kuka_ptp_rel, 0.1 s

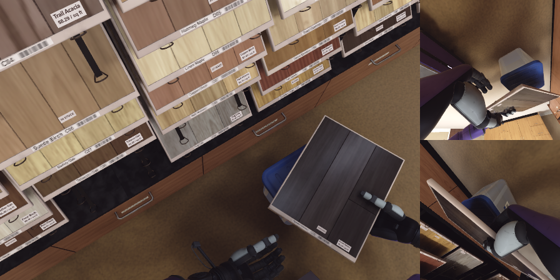R joints -21 9 34 105 112 -52 79, 493 -576 373, 84 40 38, 36 12 -92, 15, tips 29 68 215, 37 110 221, 7 108 221, -22 102 213, -48 100 191. L joints 99 24 -128 111 -141 -1 38, 531 -148 426, -1 -100 5, 23 5 97, 99, tips 27 -21 217, 36 -146 220, 7 -146 219, -22 -147 213, -48 -150 191. Torso joints 115. Camera 533 125 1899, 30 -19 -93, -53 -85 0

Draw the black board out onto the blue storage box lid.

R: PTP_REL {A1 -0.85, A2 -0.39, A3 -1.47, A4 -0.81, A5 2.35, A6 2.97, A7 -2.93}
R: GRIP(0.0)
L: PTP_REL {A1 -2.79, A2 3.76, A3 3.87, A4 2.37, A5 2.82, A6 4.21, A7 -6.60}
L: GRIP(94.8)
L: SET_thumb({thumb_x -1.0, thumb_y 4.5, thumb_z 0.6})
L: SET_index({index_x 0.0, index_y -1.0, index_z 0.0})
SET_torso({t1 1.5})
